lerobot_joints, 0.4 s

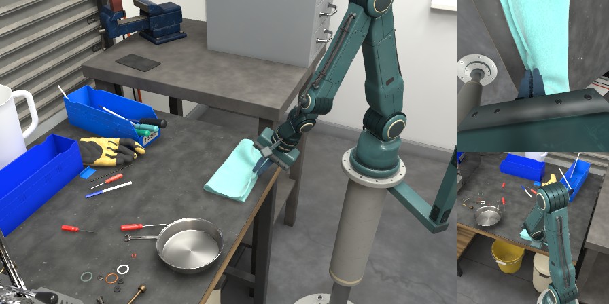R joints -4 16 146 22 -1 -43, 325 -79 927, 33 -34 -88, 61 -64 48, 4. Camera 741 771 1675, -29 -75 -59, -94 35 0
{"j1.pos": -4.2, "j2.pos": 16.3, "j3.pos": 146.1, "j4.pos": 21.6, "j5.pos": -1.3, "j6.pos": -42.7, "grip.pos": 3}

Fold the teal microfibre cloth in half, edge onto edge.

{"j1.pos": -3.3, "j2.pos": 15.7, "j3.pos": 145.7, "j4.pos": 20.1, "j5.pos": 0.4, "j6.pos": -43.9, "grip.pos": 20}
